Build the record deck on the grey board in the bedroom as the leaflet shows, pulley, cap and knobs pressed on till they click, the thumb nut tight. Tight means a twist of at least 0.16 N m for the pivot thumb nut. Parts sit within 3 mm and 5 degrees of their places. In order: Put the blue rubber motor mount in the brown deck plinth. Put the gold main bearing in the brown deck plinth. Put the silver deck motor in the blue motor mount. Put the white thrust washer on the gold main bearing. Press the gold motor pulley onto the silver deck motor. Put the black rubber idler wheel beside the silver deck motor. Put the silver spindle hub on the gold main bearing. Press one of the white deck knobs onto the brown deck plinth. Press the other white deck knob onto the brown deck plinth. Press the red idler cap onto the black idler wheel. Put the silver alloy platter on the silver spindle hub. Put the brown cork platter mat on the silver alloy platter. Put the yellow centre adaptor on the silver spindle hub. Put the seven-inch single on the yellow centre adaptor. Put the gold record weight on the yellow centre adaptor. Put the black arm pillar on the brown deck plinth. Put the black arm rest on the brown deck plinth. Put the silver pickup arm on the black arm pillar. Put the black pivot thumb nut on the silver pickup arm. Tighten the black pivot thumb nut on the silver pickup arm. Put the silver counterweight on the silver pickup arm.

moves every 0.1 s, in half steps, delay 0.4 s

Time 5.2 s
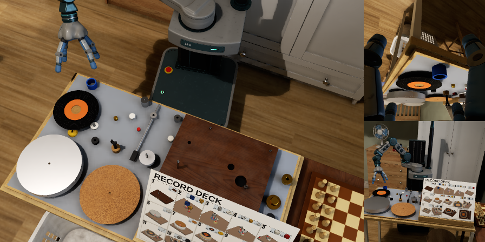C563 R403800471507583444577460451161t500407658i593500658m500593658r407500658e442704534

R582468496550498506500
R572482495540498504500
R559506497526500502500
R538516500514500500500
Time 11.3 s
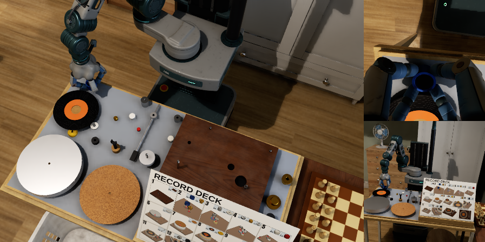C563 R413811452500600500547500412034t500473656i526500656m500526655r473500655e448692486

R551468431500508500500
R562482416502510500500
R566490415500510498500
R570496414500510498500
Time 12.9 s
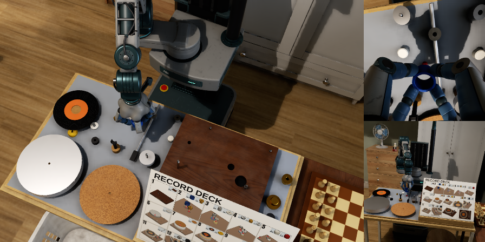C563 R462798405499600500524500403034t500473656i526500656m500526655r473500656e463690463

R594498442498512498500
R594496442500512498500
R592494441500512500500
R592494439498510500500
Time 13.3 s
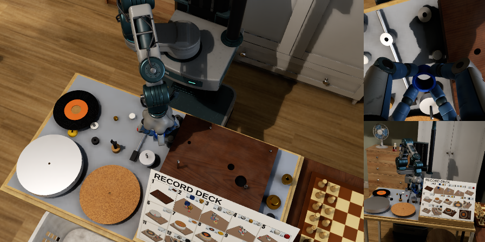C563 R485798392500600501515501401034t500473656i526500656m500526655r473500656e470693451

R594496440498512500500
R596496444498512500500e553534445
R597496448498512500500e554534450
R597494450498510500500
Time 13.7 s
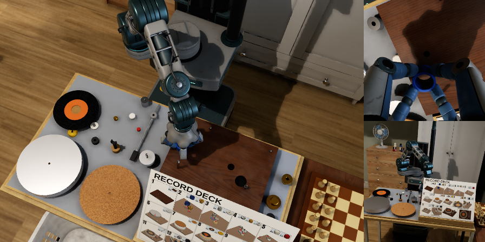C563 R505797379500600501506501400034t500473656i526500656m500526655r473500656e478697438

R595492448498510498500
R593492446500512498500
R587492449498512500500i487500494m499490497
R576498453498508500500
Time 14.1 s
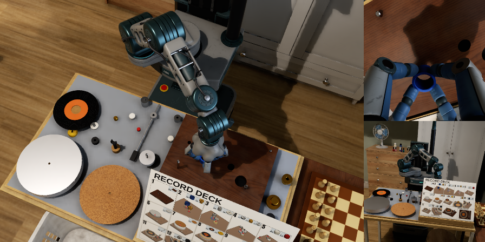C563 R526796367500600501497501400034t500473656i526500656m500526655r473500656e490703426

R563504461498506500500
R541512470m499489496
R527520482
R514520490
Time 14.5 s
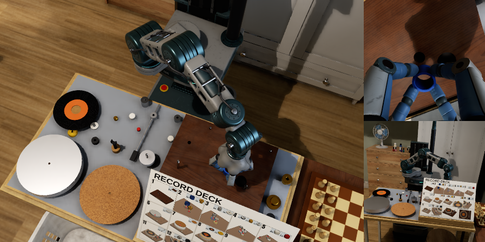C563 R545794356500600501489501401034t500473656i526500656m500526656r473500656e503710414

R509512495
R504506499
Rm499489496
Rm499489496
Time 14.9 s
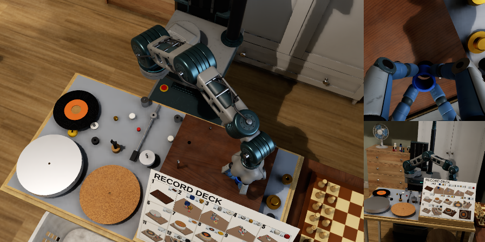C563 R553797351500600501487501401034t500473656i526500656m500526656r473500656e511715407

Rm499489496
Rm499489495
R500498502m499489495
R501500504m498489495
R501502504m498489495
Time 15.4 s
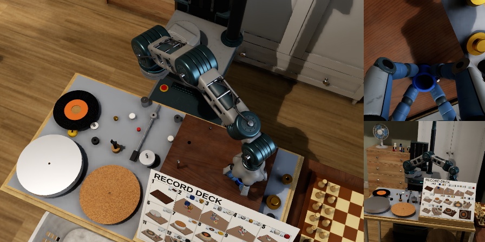C563 R554799350500600500487500401034t500473656i526500656m500526656r473500656e512716406

R500506502m498489496
R500508500m498489496
R500510500m498489496
R500508500m498489495
R500508500m498489495
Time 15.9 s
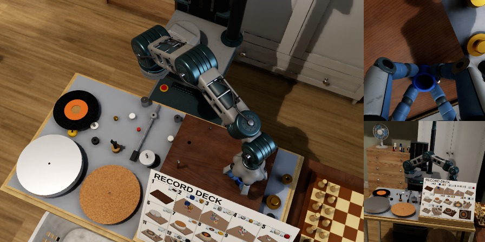C563 R554799351500600500487500401034t500473656i526500656m500526656r473500656e512716406

R500508500i487500494m498489495
R500512500t500505499i490500496m499492497r509500497
R500500500t500502500i497500499m500497499r503500499
Rt500499500i501500500m500501500r499500500
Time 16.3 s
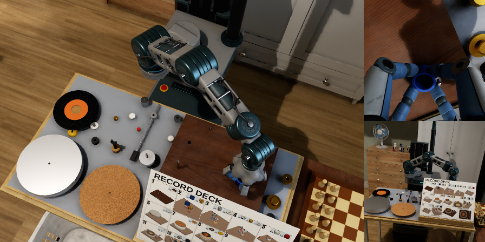C563 R554801351500600500487500401034t500473656i526500656m500526656r473500656e512716406

Rt500497500i503500500m500503500r497500500
Rt500496500i504500500m500503500r497500500
Rt500497500i503500500
Rt500499500
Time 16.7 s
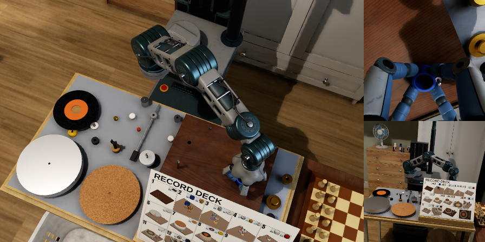C563 R554801351500600500487500401035t500473656i527500656m500527656r472500656e512716406

Rt500501500i499500500
R502484500i499500500
R506458503r501500500
R532454505
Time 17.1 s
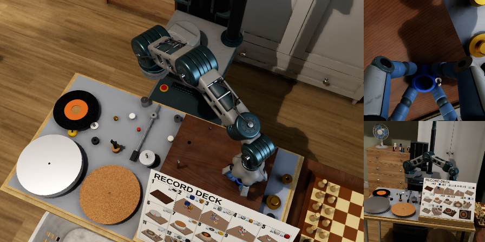C563 R554801351500600500487500401041t500469656i530500656m500529656r469500656e512716406

R570470507t500499500i502500500m500501500r501500500
R596488505t500498501i503500501m500502501r499500501
R605496502t500497501m500503501r498500501
R601500502i503500501r497500501
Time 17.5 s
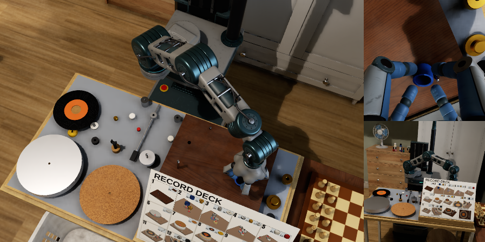C563 R555795351500600500487500401041t500470656i529500656m500530657r469500656e512715407

R594502505
R582508507e559528495
R566518506m500501500e549532496
R546526505
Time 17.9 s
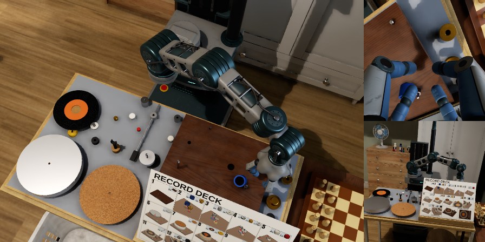C563 R575793352500600500487500401045t500468657i532500657m500532657r469500657e524717404

R530528503
R516522502t500499500
R508514501
R504508503
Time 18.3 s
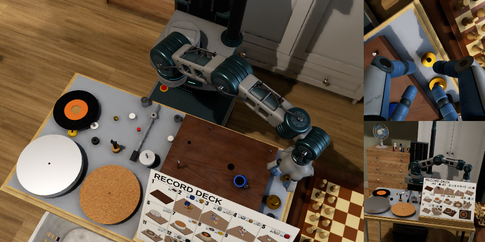C563 R590795353500600500487500401047t500467657i533500657m500533657r467500657e538723402

hold
hold
R498496500t500499500i502500500m500502500r498500500
R492476499t500496500i504500500m500504500r495500500
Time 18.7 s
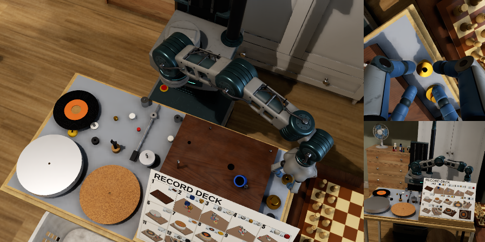C563 R595800354500600500487500401048t500466657i533500657m500533657r467500657e542726402

R478456499500502500500i504500500r496500500
R448456498500508500500
R417470497500514500500
R400482493500518500500
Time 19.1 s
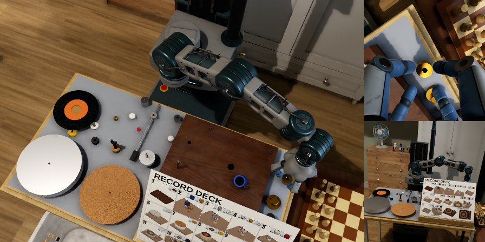C563 R595800354500600500487500401049t500466657i533500657m500533657r467500657e542726402

R398488490502518500500
R404492491502516500500e430482507
R412494492502514500500
R424496494500512500500
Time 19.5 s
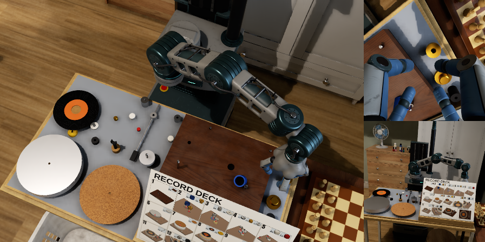C563 R582791353500600499480499402056t500462657i537500657m500537657r463500657e533719404

R440504495500510500500
R456514497
R468520499
R482516499
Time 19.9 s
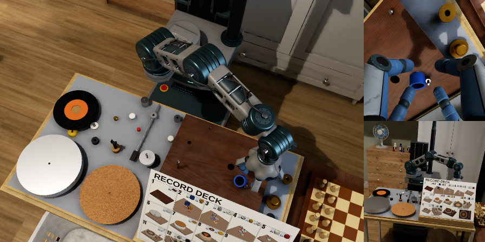C563 R562790351500600500468500405056t500462657i537500657m500537657r463500657e518714406

R490510498
hold
hold
R500500500
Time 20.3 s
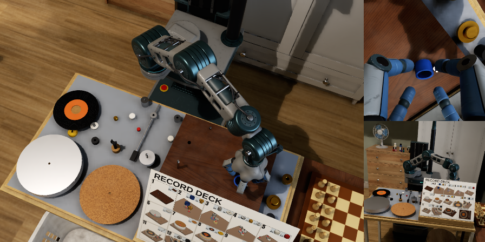C563 R554792351501600500465500406056t500462657i537500657m500537657r463500657e511713407

hold
R500502500
R500514500
R500528500
R502536498
R502534498
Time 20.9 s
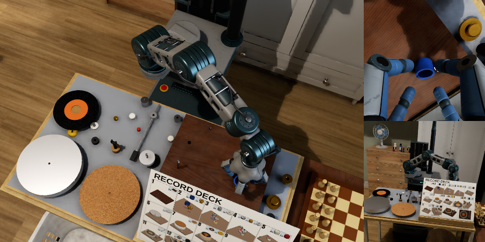C563 R553794350500600500465500406056t500462657i537500657m500537657r463500657e511713407

R502528500
R500522500t500504500i496500500m500496500r504500500
R500512500t500503500i495500499m500495499r505500499
R500504498t500504500i497500500m500497500r503500500
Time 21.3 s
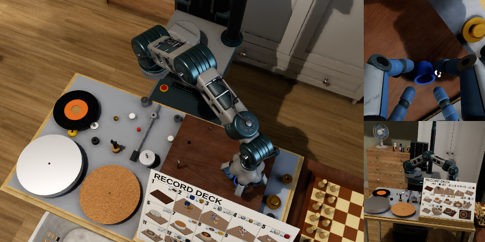C563 R553799350500600500465500406056t500462657i537500657m500537657r463500657e511715406

Rt500502499i496500499m500496499r504500499
Rt500505499i492500498m500492498r508500498
R504500503t500506498i491500497m500491497r509500497
R505498505
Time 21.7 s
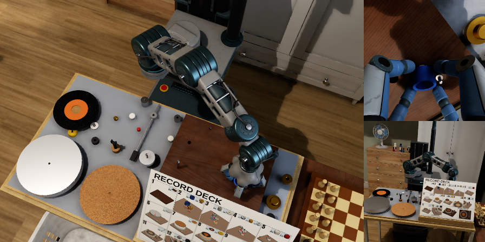C563 R553803350500600500466500406050t500465657i534500657m500534657r466500657e512716405

R507494505t500503499i497500499r505500498
R507492505500500500500t500497501i505500502m500503501r498500501
R509492505
R509494505
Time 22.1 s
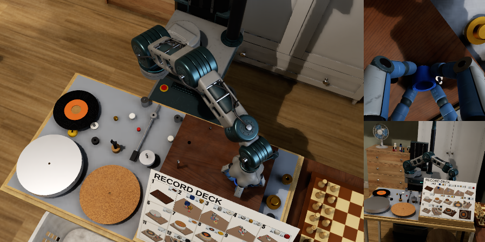C563 R553803350500600500465500406042t500468656i528500656m500530656r470500656e512716405

R505492505i504500501m500503501r498500501
R503492505m500502501r498500501
hold
Rr499500500
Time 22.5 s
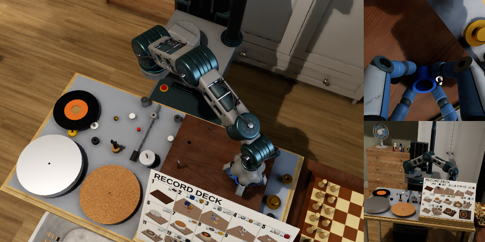C563 R555802351500600500465500406046t500467657i531500657m500532657r468500657e513716406

R500500502
hold
Rr501500500
hold
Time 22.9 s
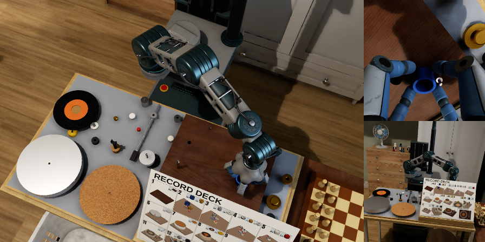C563 R555801352500600500465500406048t500467657i533500657m500534658r466500658e513715407

Rt500501501i498500501m500497500r503500500
Rt500501500i497500500m500496499r504500499
R498498498t500505498i492500497m500490497r509500497
R496498499t500507497i488500495m500487495r513500495
R496498499t500508497i487500494m500485494r514500494
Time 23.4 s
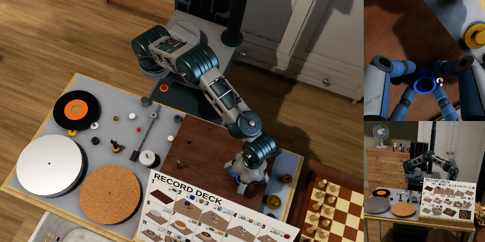C563 R555801352500600500465500406049t500466657i533500657m500534658r466500658e513715407

R496498501r513500495
Rt500505498i490500496m500488495r512500495
Rt500504499
hold
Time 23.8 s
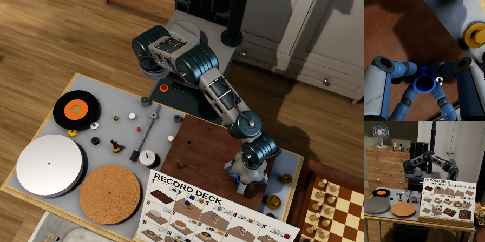C563 R555801352500600500465500406040t500471656i527500655m500530657r470500657e513715407

hold
R500492498
R500484498
hold
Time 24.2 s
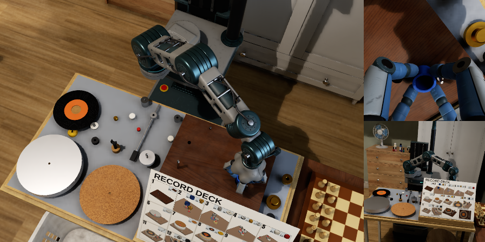C563 R555800352500600500465500406035t500473655i526500655m500527656r472500656e512715407

hold
R498498500
hold
R500500500
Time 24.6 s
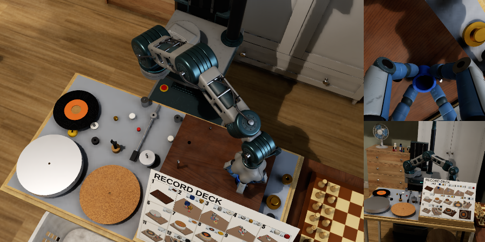C563 R555799352500600500465500406035t500473655i526500655m500527656r472500656e512714407

R500502498494500499500
R498504498488500500500
R496504499486500500500e492500525
R496506499488500500500
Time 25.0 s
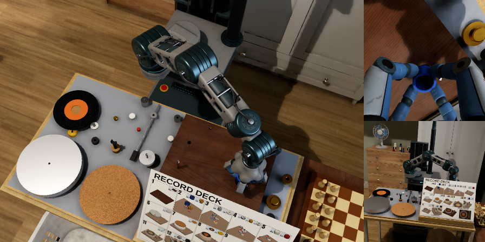C563 R554798352500600500465500406035t500473655i526500655m500527656r472500656e512714407

R496504499492500501500
hold
hold
R500500500
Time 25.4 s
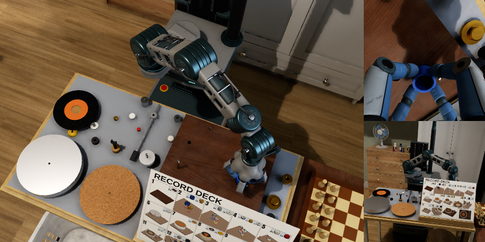C563 R554799351500600493465494406035t500473655i526500655m500527656r472500656e511713410

R502504500
R502506500
R502508500i490501497
R500508500i490501497r512501496
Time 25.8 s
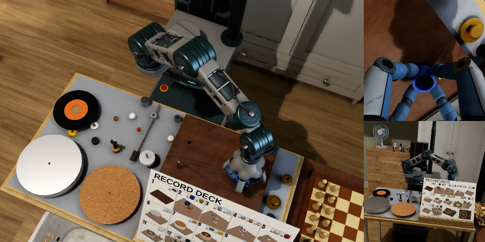C563 R554799351500599490465490407035t500473655i526500655m500527656r472500656e511713412

R500510502i490501497r512501496
R500510502t500505498i490501496r512501496
Ri490501496r512501495
Ri490501496m500489496r512501495
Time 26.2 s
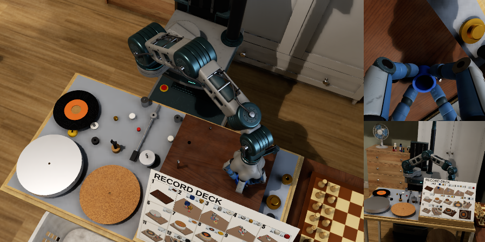C563 R554801351500599490465490407035t500473655i526500655m500527656r472500656e511714411

Ri490501496r512501495
Ri490501496r512501495
Rt500503499i492501497m500491497r509501497
Rt500501500i497500499m500497499r503500499
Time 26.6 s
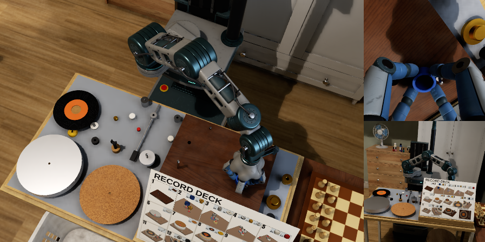C563 R554802351500599490465490407035t500473655i526500656m500527656r472500656e512714411

Rt500499500i501500500m500501500r499500500
Rt500497500i503500500m500503500r497500500
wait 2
Rt500498500i503500500m500502500r498500500
Rt500497501i504500501m500503500r497500500
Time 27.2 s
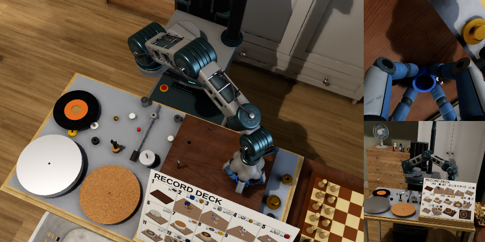C563 R554802351500599490465490407037t500473656i526500656m500528656r471500657e512714411

R500496498m500502501r498500501
R504474501t500498502m500502501
R514456502i502500501
R546462503502500498500t500499501
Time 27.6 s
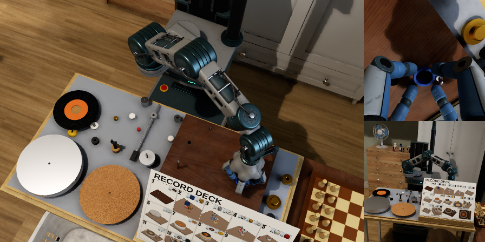C563 R554802351500599490465490407041t500470655i529500656m500530656r469500657e512714411

R580482504508500499500
R601496503510500502500
R605496502508500501500
R598496505506500499500
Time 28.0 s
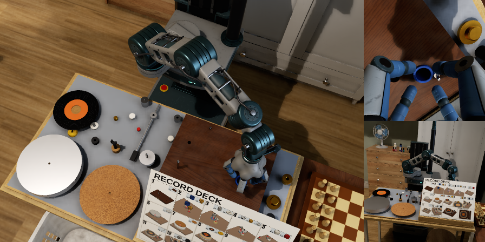C563 R555798351500599490465490407047t500467657i532500657m500533657r467500657e512713412

R590498504506500499500
R574506503506500499500
R560516503
R542522502e534532491
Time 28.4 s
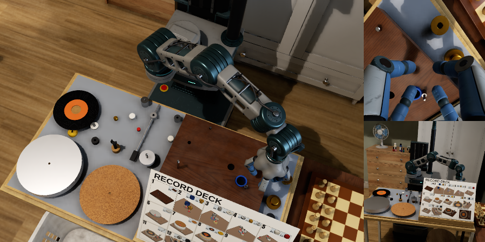C563 R572795352500600495465495406048t500467658i533500657m500533657r467500657e525717406

R528524502500500500500e523528495
R514520500e512516498
R508512499e508502499
Re502500500
